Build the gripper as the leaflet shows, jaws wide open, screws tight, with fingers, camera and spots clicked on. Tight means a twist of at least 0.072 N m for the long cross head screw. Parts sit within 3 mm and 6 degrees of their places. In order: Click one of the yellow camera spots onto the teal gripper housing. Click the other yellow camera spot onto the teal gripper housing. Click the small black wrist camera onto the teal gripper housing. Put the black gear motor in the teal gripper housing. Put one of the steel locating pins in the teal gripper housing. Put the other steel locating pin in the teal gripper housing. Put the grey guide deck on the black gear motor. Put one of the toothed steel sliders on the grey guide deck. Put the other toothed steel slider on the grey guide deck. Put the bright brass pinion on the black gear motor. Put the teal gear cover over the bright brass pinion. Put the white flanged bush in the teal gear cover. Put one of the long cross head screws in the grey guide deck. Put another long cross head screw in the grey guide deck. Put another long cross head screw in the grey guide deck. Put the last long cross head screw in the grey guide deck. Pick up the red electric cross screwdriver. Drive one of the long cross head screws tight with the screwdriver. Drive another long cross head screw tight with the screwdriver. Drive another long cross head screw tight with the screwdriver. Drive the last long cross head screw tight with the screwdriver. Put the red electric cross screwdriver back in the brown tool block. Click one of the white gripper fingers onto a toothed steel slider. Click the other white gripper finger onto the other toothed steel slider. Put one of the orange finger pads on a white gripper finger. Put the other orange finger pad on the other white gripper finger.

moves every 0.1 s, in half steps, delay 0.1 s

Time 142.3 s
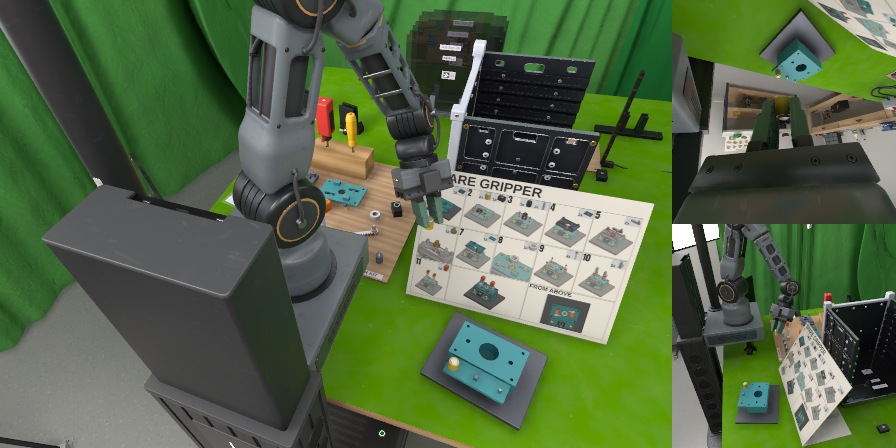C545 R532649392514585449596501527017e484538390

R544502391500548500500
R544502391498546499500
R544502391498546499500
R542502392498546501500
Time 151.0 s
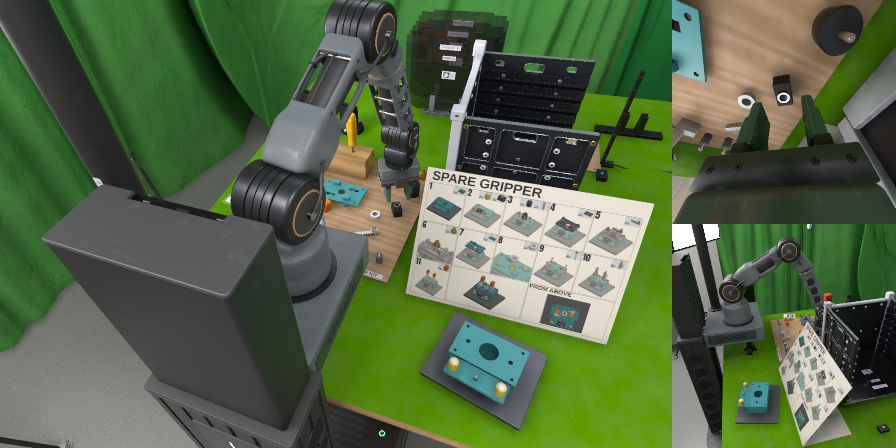C545 R524698468499600499599501512042e503572434

R500502500
hold
hold
hold
R500512500
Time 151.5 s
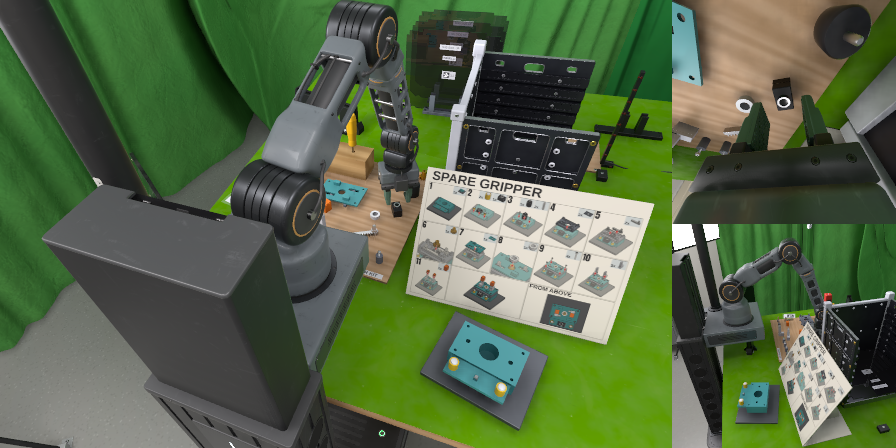C545 R524699468499600500599501512042e504574435

R500528500
R500544500500502500500
R500550500
R500534500
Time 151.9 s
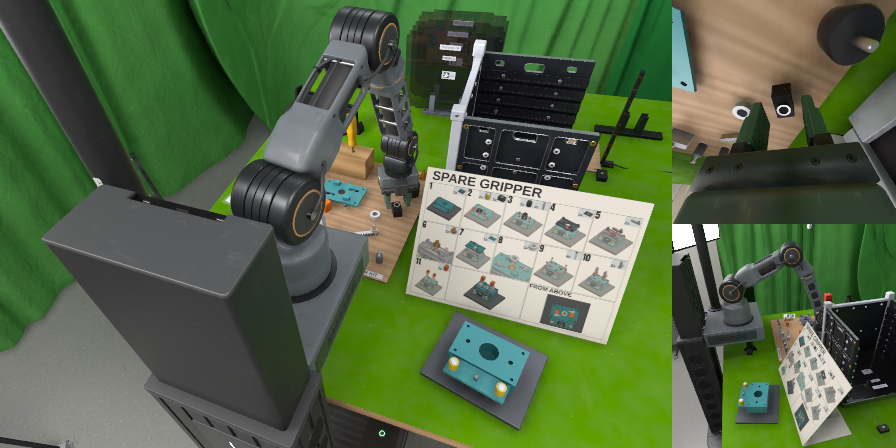C545 R524703468499600500599501511042e505578437

hold
R500500500
R500500500500500500460
R500500500500500500460
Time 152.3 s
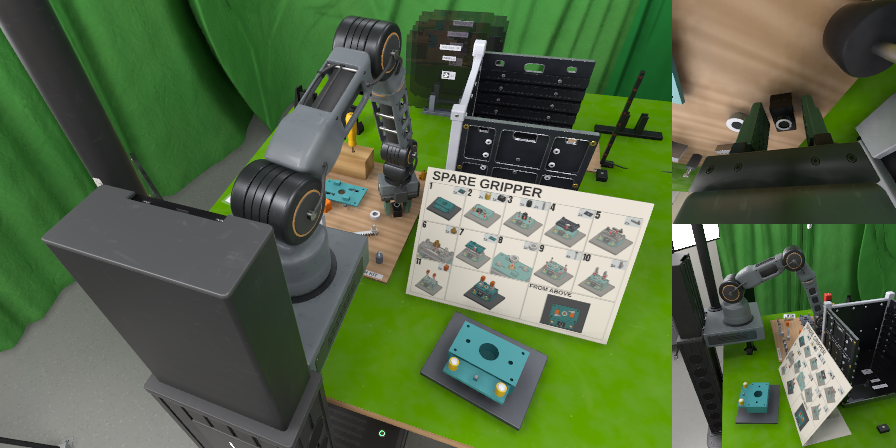C545 R524709468499600500599501511042e506581438

R500498500500500500460
R500498500500500500460
R500500500
hold
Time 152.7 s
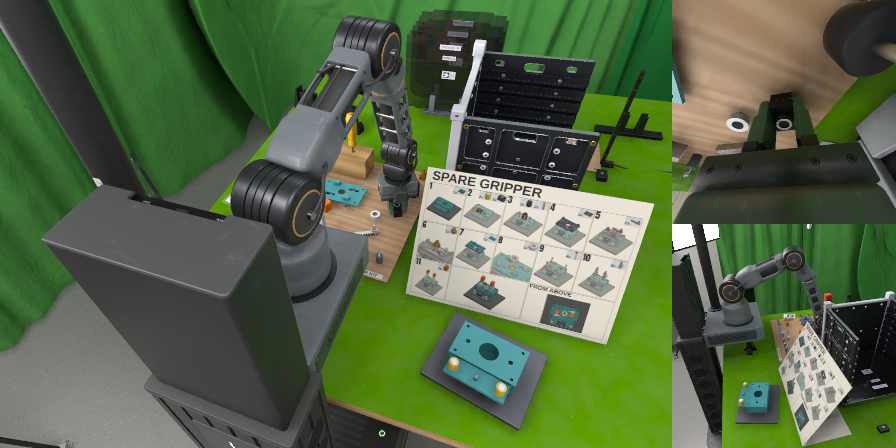C545 R524709468499600500599501511024e506581438

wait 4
R500494500
R500482500
R500448500
R499416498
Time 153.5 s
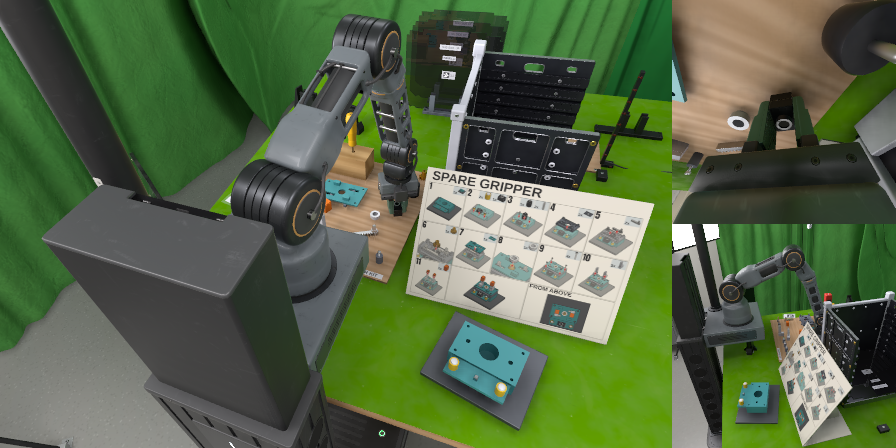C545 R524707468499600500599501511023e506580438

R501392498
R501386496
R501384496500502500500
R500384494500504500500
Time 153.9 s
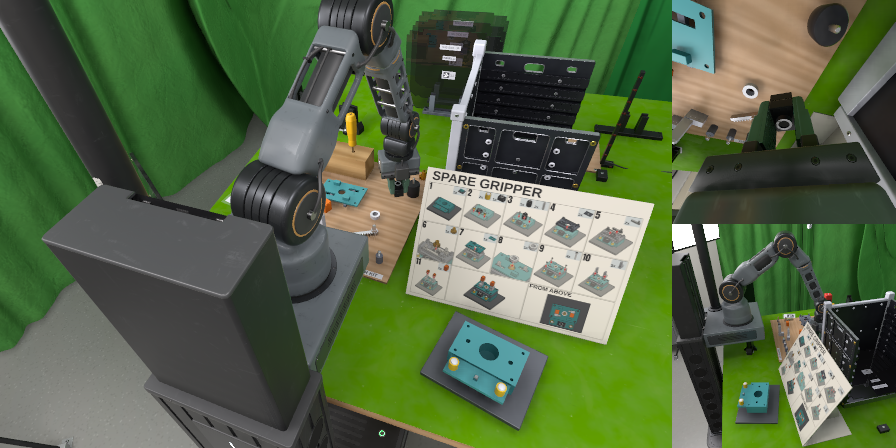C545 R524690467500600500599500511023e501565429

R502384491498506501500
R503384489498506501500
R504386484498508501500
R503386481500510500500
